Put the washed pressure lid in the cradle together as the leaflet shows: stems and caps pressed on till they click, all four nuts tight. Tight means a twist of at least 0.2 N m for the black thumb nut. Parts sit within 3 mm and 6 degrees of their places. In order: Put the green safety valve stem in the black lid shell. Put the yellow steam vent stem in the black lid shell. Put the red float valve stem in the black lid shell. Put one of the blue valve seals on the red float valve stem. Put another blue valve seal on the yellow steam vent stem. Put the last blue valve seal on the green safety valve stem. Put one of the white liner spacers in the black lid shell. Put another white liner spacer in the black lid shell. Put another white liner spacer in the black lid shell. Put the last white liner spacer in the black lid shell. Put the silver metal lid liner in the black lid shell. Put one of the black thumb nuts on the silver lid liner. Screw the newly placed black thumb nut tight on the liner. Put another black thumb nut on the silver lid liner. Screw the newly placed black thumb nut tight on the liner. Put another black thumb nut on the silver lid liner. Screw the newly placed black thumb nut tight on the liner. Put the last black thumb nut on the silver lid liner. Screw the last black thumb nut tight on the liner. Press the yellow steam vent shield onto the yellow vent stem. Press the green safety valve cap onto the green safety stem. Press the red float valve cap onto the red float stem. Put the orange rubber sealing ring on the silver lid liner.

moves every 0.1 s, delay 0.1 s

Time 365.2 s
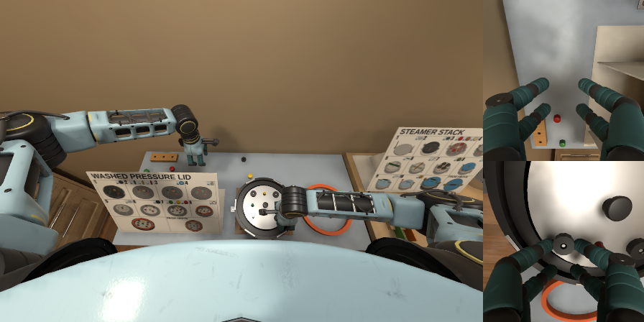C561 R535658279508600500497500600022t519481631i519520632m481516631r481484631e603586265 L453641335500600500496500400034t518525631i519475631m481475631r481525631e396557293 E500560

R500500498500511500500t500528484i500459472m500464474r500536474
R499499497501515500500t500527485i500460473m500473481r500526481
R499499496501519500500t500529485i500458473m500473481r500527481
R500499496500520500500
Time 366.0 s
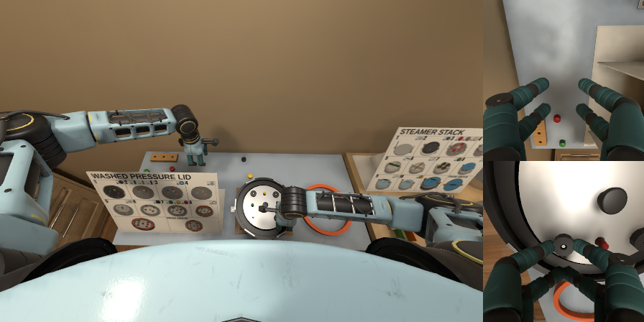C561 R534659278509600499510500599019t517483630i519518631m481505626r481496626e603587263 L453641335500600500496500400034t518525631i519475631m481475631r481525631e396557293 E500560

hold
R500500499500504500500
R500500498500507500500
R500500498500510500500
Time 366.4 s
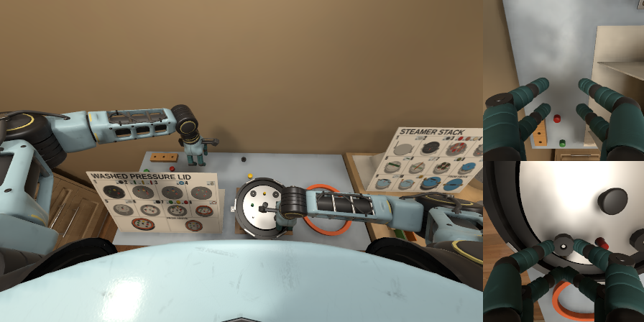C561 R534659278509600499510500599019t518483630i519518631m481505626r481496626e603587263 L453641335500600500496500400034t518525631i519475631m481475631r481525631e396557293 E500560

R500500498500511500500t501528485i499458472
R500500498500511500500
R500500499500499500500
Ri499458472
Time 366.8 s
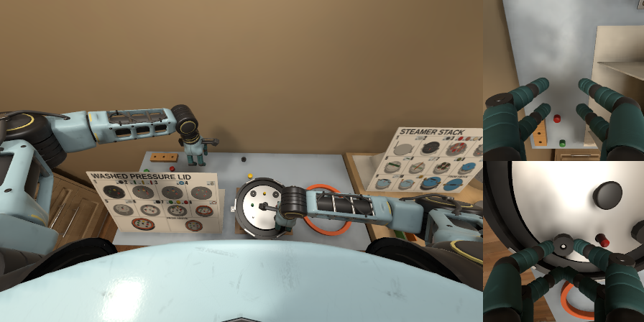C561 R534659277508600498522500598019t517483630i519518631m481505626r481496626e603588262 L453641335500600500496500400034t518525631i519475631m481475631r481525631e396557293 E500560

Ri499458472
Ri498458472
Ri498458472
Rt501523489i498465479m500477485r500522485
R500499499t501509496i499485494m500491495r500509495
R500498499t500499500i500501500m500501500r500499500
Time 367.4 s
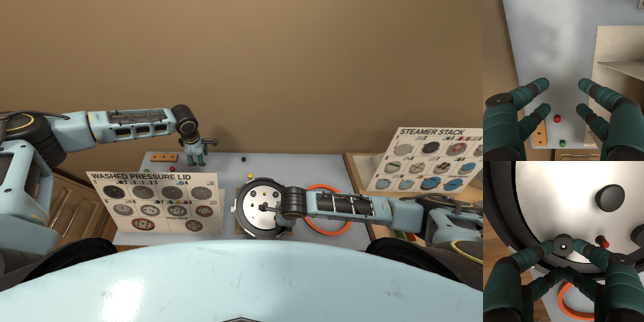C561 R534659278508600499516500599019t517483630i519518631m481505626r481495626e603588262 L453641335500600500496500400034t518525631i519475631m481475631r481525631e396557293 E500560

R500495499t500497500i500503500m500503500r500497500
R500492499t500496500i500504500m500504500r500496500
R500487499t501493500i500506499m500511502r500488502
R500482500i500504500m500513504r500486504
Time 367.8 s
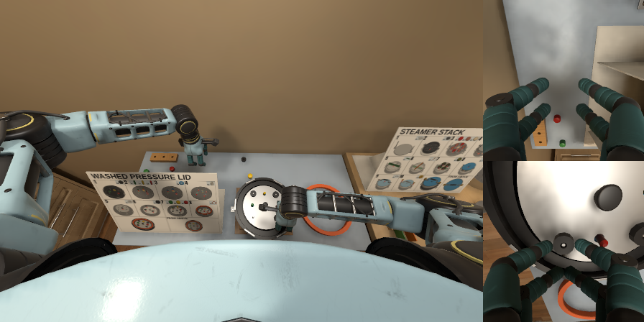C561 R534657277508600499517500599026t517479630i519522631m481508627r481492626e603587262 L453641335500600500496500400034t518525631i519475631m481475631r481525631e396557293 E500560

R496479508500499500500t501498501m500512504r500487504
R491480519500497499500t500498501i500502501m500510503r500490503
R483483537500488499500i500502500m500507501r500493501
R478488553500478498500t500499500m500505500
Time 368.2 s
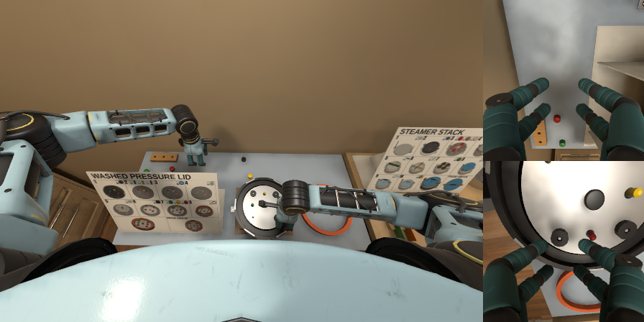C561 R534652279508600499517500599035t518474631i519525631m481521630r481479630e602586265 L453641335500600500496500400034t518525631i519475631m481475631r481525631e396557293 E500560

R474492564500468497500m500503500e466497543
R473496569501461496500e463492544
R472498569502456496500r500499500e462489542
R472499568502454497500
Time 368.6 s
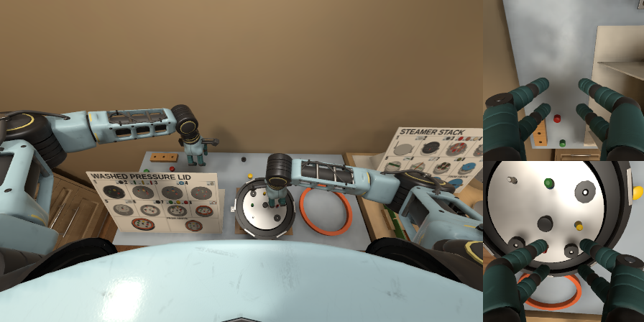C561 R526648298511599501489500599038t518473631i519527631m481526631r481474631e592586278 L453641335500600500496500400034t518525631i519475631m481475631r481525631e396557293 E500560

R472499565503453497500
R472499565504453497500
R471500565504453498500
R470501565504453498500
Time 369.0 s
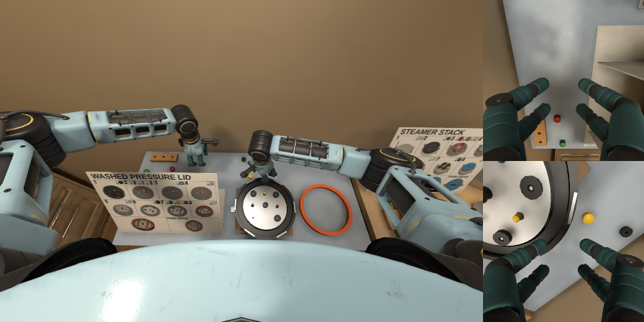C561 R517648322513599509439501579038t518473631i519527631m481527631r481473631e579582290 L453641335500600500496500400034t518525631i519475631m481475631r481525631e396557292 E500560

R469506564505455499500
R468512562505457500500
R473523551505464500500
R480532538505472500500
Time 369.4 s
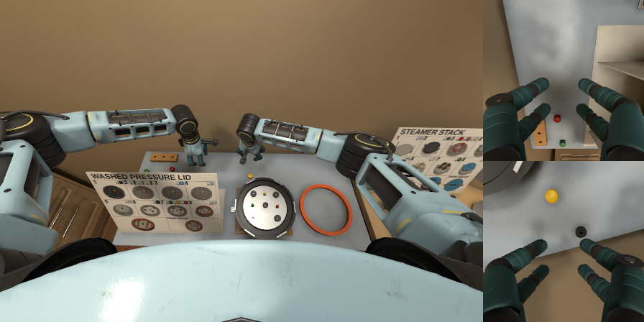C561 R505650348507598519404501529038t518473631i519527631m481527631r481473631e564578297 L453641335500600500496500400034t518525631i519475631m481475631r481525631e396557292 E500560

R489534521504482501500
R496529509
R500519501
hold
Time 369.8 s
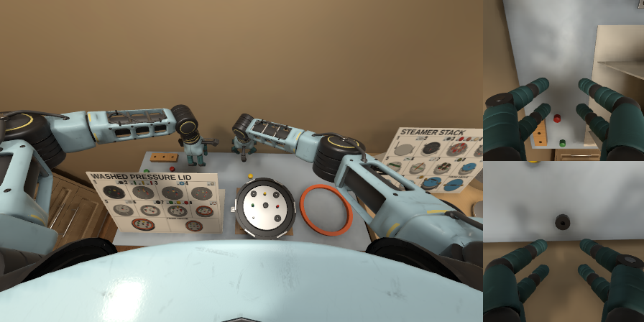C561 R499661358501597522400501503038t518473631i519527631m481527631r481473631e552580296 L453641335500600500496500400034t518525631i519475631m481475631r481525631e396557292 E500560

hold
hold
hold
hold
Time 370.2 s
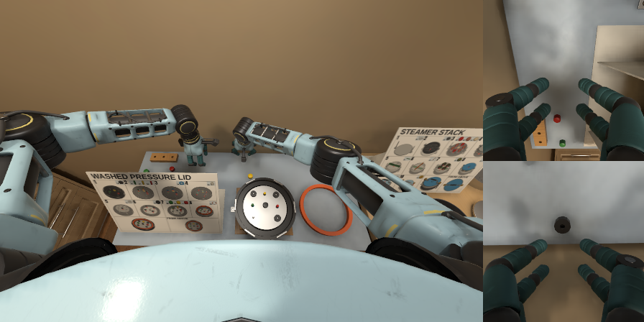C561 R499663358501597524400500503038t518473631i519527631m481527631r481473631e550581296 L453641335500600500496500400034t518525631i519475631m481475631r481525631e396557292 E500560

hold
R502500498
hold
R502499498
R502499499
hold
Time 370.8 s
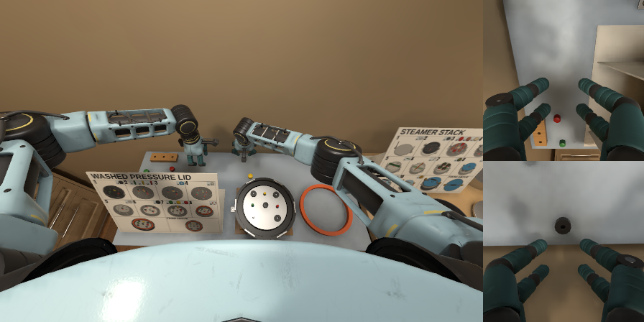C561 R499663358501597524400500503038t518473631i519527631m481527631r481473631e551581295 L453641335500600500496500400034t518525631i519475631m481475631r481525631e396557292 E500560

hold
hold
R500507498500497500500
R500516497500494499500
R499523497500493499500
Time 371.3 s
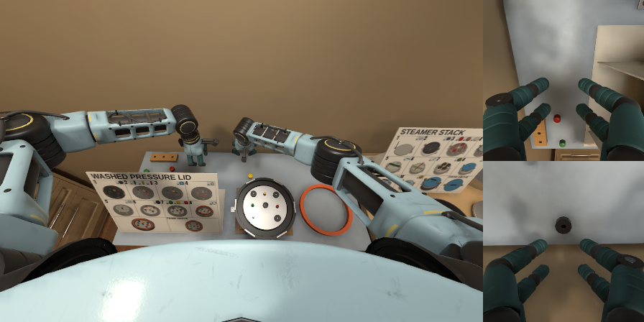C561 R499663358501597524400500503038t518473631i519527631m481527631r481473631e551582295 L453641335500600500496500400034t518525631i519475631m481475631r481525631e396557292 E500560

R499525497501493500500
R500522497
R500516498t500506500i500495500m500494500r500505500
R500509498500498500500t500512500i500488500m500488500r500511500
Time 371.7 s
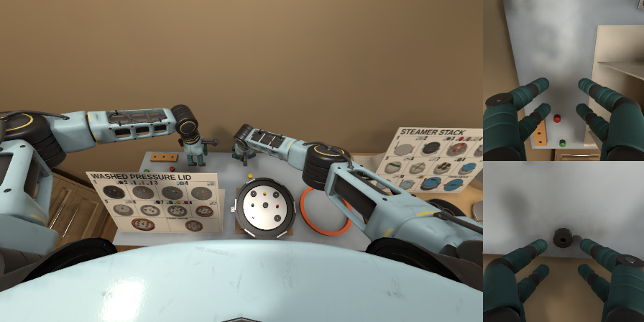C561 R499672358499597524400501494038t518473631i519527631m481527631r481473631e545585293 L453641335500600500496500400034t518525631i519475631m481475631r481525631e396557292 E500560

R501503498500498500500t500512500m500488500r500511500
Rt500505500i500490500m500495500r500510500
Rt500500499i500501500m500495500r500504500
Rt500504499i500496499m500498500
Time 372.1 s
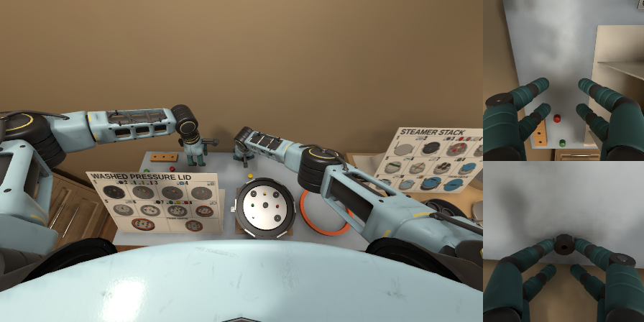C561 R499675358499597524400500492022t518482632i519520632m481516631r481484631e543585292 L453641335500600500496500400034t518525631i519475631m481475631r481525631e396557292 E500560

Rt500508498i500491497m500493498r500504498
R501498499t500510497i500485495m500490496r500509496
R501496499t500510496i500484494m500489495r500510495
R501493498i500484494m500493497r500507497
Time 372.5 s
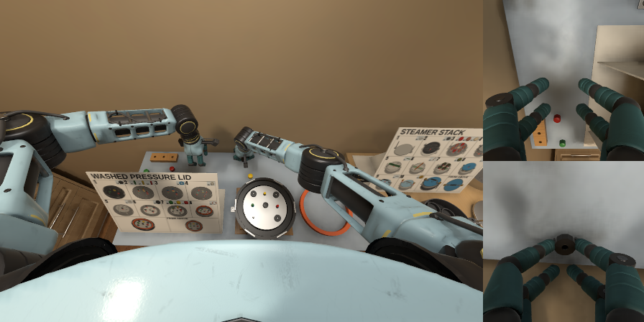C561 R499675358499597524400500492021t518483631i519520632m481510629r481489629e543585292 L453641335500600500496500400034t518525631i519475631m481475631r481525631e396557292 E500560

R501489498t500509497r500503499
R501484498e511492507
R501479498
R502472498500499500500
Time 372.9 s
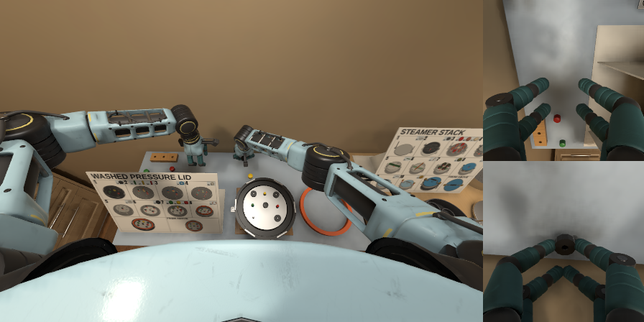C561 R498672358499597524400501492020t518484631i519520631m481506628r481492628e546584293 L453641335500600500496500400034t518525631i519475631m481475631r481525631e396557292 E500560

R502464497500498500500
R502452495500493500500
R501445488499487500500
R502448470499481500500
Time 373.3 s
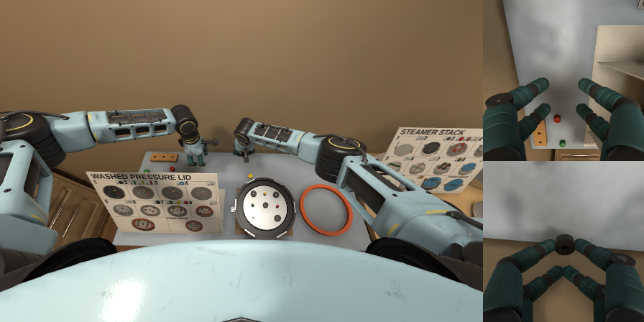C561 R499660357498597524401500489020t518484631i519520631m481506628r481492628e555580297 L453641335500600500496500400034t518525631i519475631m481475631r481525631e396557292 E500560

R503459451499477500500e545484501
R505475435499474500500e545490495
R506489427499472500500e540495491
R506497424499470500500e535498489
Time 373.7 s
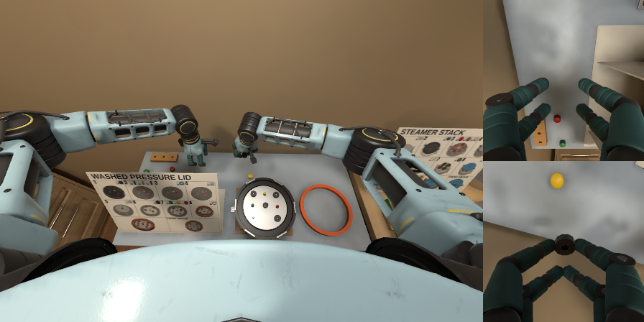C561 R499646346493597524405501468020t518484631i519520631m481506628r481492628e571574297 L453641335500600500496500400034t518525631i519475631m481475631r481525631e396557292 E500560

R506499423499470500500
R506500423499470499500
R507501423499471499500
R508502424499472499500
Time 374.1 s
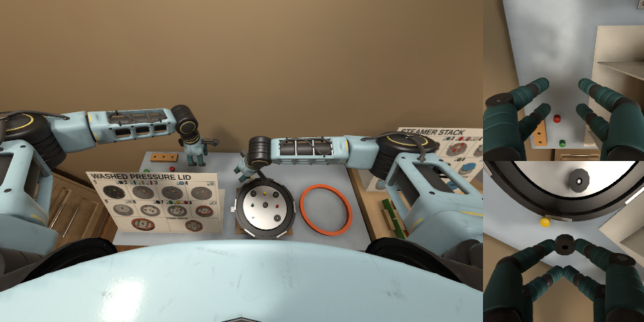C561 R500644321485597520422501438020t518484631i519520631m481506628r481492628e582574293 L453641335500600500496500400034t518525631i519475631m481475631r481525631e396557292 E500560

R508504425498474500500
R507510430498479500500
R505517439499484500500
R504521457499490500500
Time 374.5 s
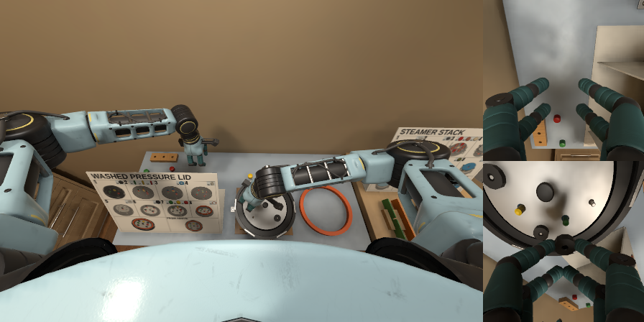C561 R502645292480597514448501415020t518484631i519520631m481506628r481492628e588575289 L453641335500600500496500400034t518525631i519475631m481475631r481525631e396557293 E500560

R502521475
R502515489
R501508495
hold
